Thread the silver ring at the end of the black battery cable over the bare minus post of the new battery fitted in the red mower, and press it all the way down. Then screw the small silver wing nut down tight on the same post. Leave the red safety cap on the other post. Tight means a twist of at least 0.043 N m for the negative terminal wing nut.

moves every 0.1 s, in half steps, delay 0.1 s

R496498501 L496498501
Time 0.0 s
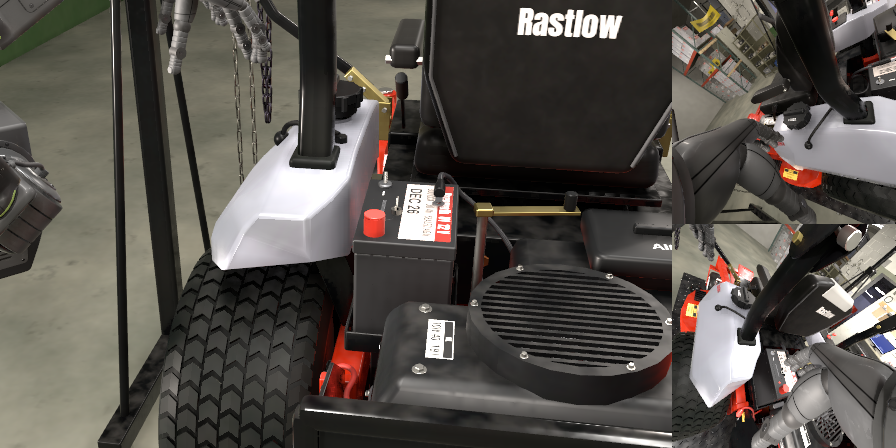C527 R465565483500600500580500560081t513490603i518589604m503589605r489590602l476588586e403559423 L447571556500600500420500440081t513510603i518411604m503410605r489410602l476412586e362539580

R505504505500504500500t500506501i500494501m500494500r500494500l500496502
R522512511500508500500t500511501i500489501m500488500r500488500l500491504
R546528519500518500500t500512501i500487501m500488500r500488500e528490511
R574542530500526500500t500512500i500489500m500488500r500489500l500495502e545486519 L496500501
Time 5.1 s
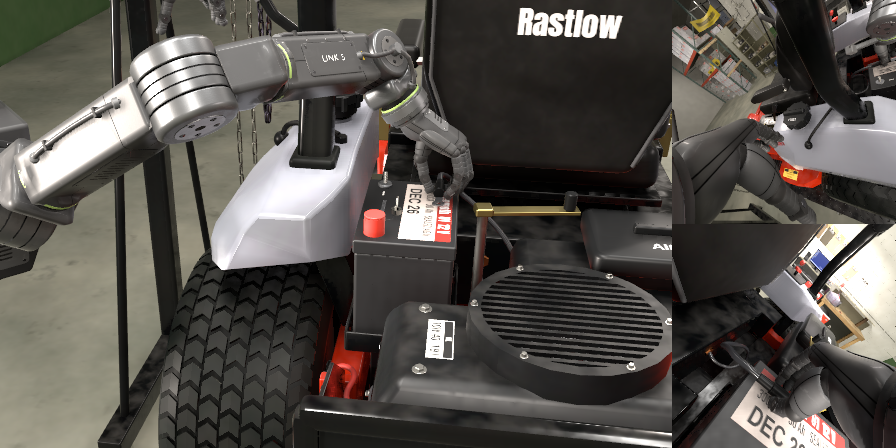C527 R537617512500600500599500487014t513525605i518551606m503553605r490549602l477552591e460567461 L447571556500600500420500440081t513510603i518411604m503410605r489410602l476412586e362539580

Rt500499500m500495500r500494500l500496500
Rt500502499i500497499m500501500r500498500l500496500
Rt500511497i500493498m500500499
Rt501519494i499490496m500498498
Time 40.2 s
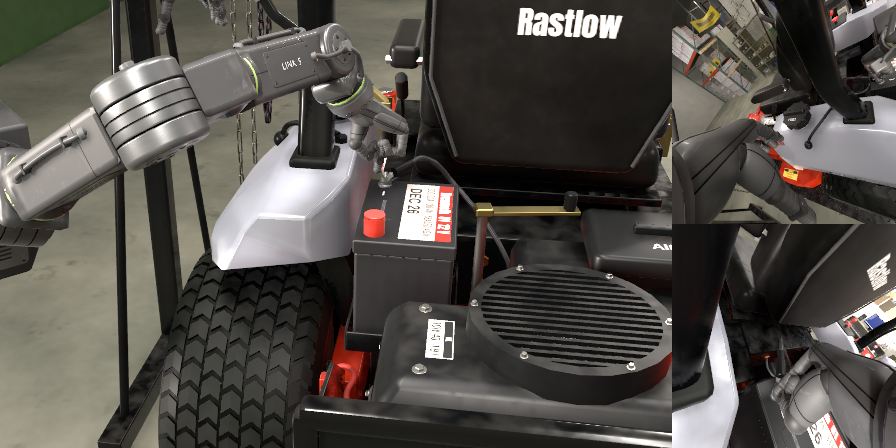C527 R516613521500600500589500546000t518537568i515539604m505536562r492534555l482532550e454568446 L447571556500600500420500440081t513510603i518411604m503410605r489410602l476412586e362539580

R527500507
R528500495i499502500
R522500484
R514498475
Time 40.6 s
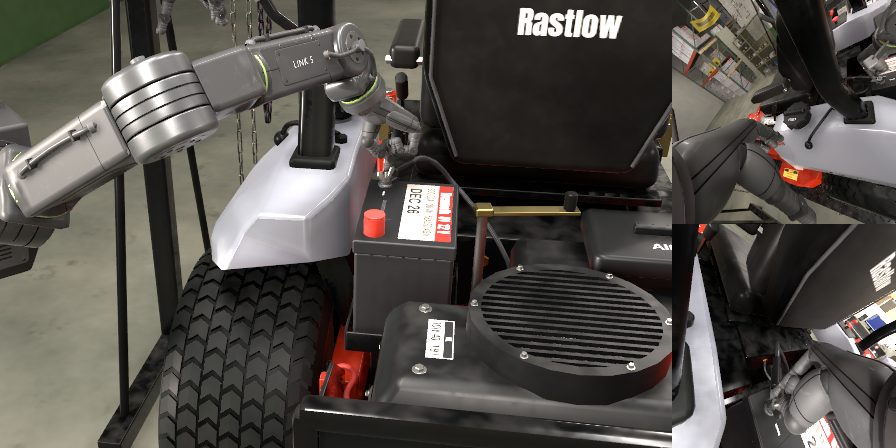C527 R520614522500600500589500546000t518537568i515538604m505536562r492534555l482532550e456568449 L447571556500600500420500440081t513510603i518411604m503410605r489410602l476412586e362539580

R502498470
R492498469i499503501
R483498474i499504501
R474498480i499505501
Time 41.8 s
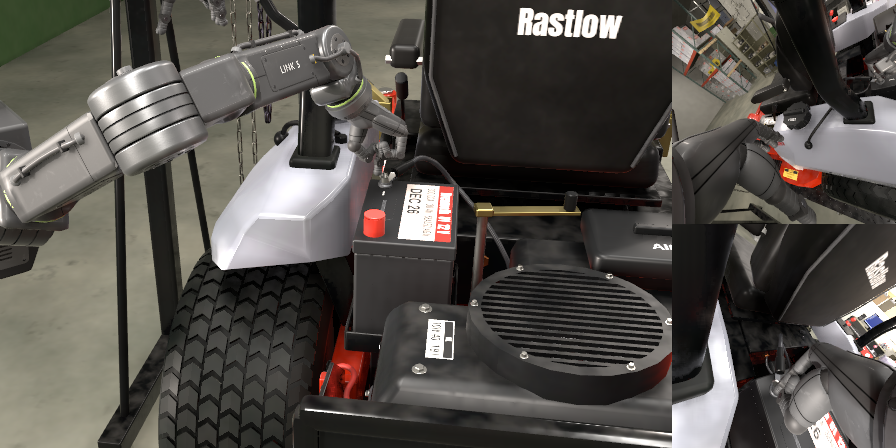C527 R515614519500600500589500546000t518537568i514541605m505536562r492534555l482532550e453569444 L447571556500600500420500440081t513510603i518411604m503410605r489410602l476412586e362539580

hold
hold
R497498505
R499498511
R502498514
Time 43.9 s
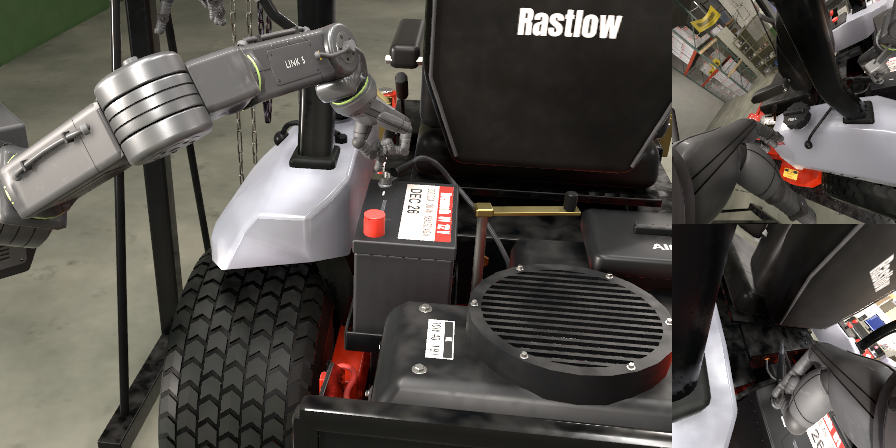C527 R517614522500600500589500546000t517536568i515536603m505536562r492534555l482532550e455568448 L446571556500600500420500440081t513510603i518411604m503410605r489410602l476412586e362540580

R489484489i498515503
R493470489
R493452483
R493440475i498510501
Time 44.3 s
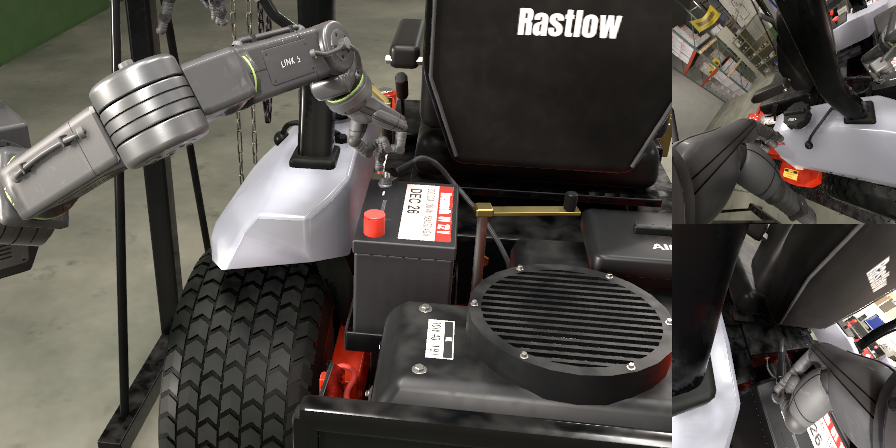C527 R515612521500600500589500546000t518537568i514545606m505536562r492534555l482532550e454568446 L447571556500600500420500440081t513510603i518411604m503410605r489410602l476412586e362539580

R489432459i500499500
R487430445i501493498
R487438445i501492498
R489452453
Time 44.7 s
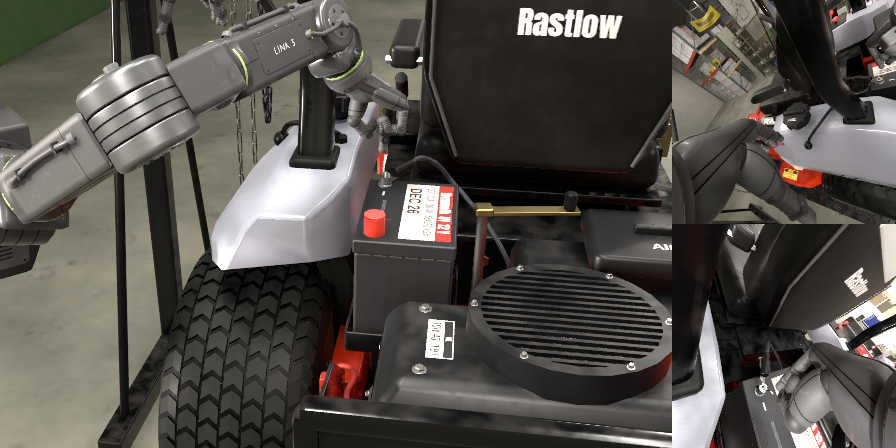C527 R515602515500600501589499546000t518537568i513547606m505536562r492534555l482532550e451567442 L447571556500600500420500440081t513510603i518411604m503410605r489410602l476412586e362539580

R492470471i501496499
hold
hold
hold
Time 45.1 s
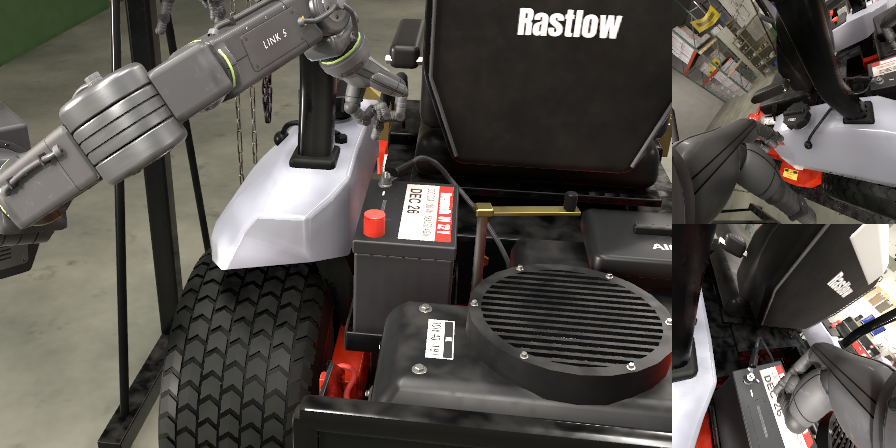C527 R514597509500600501589500546000t518537568i515540605m505536562r492534555l482532550e449568439 L447571556500600500420500440081t513510603i518411604m503410605r489410602l476412586e362539580

hold
hold
hold
hold
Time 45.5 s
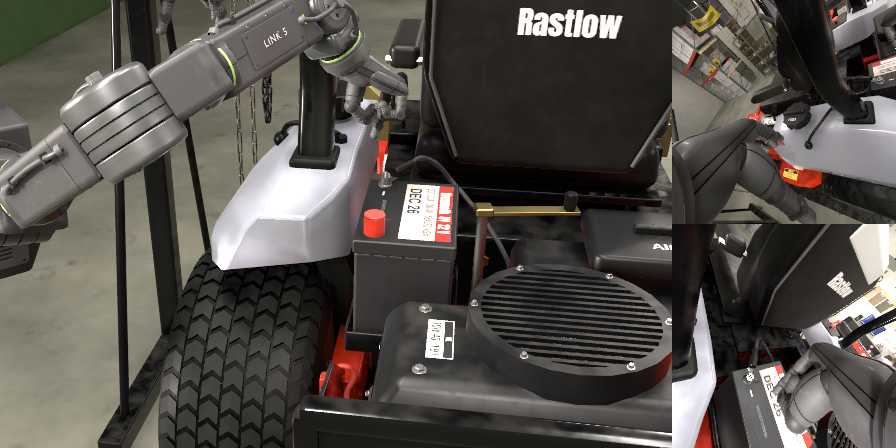C527 R514596509500600500589500546000t518537568i515540604m505536562r492534555l482532550e449568439 L447571556500600500420500440081t513510603i518411604m503410605r489410602l476412586e362539580

hold
hold
hold
hold
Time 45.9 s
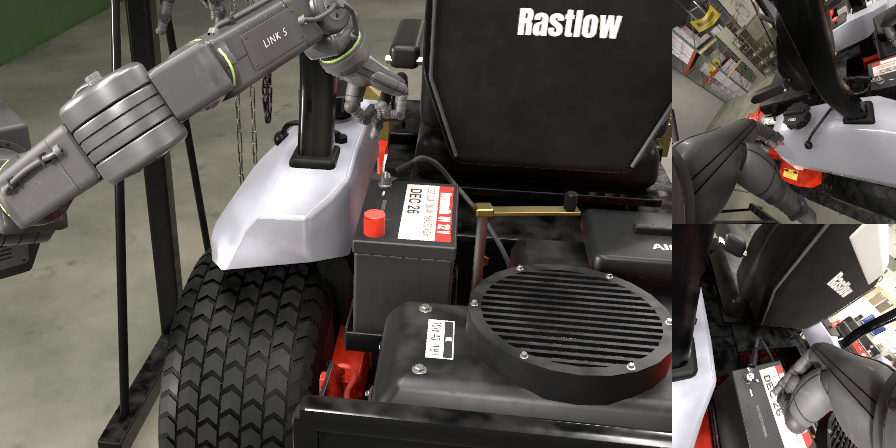C527 R514596509500600500589500546000t518537568i515540604m505536562r492534555l482532550e449568439 L447571556500600500420500440081t513510603i518411604m503410605r489410602l476412586e362539580

R496498499
hold
hold
hold
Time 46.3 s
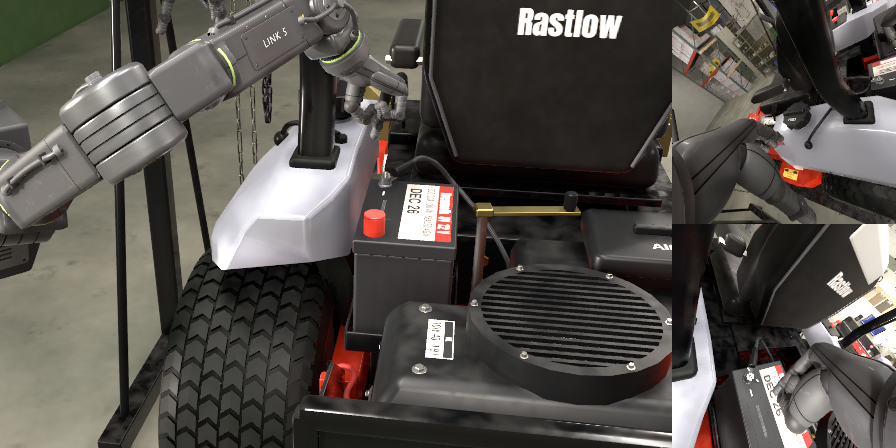C527 R514596509500600500589500546000t518537568i515540604m505536562r492534555l482532550e449568439 L447571556500600500420500440081t513510603i518411604m503410605r489410602l476412586e362539580

done
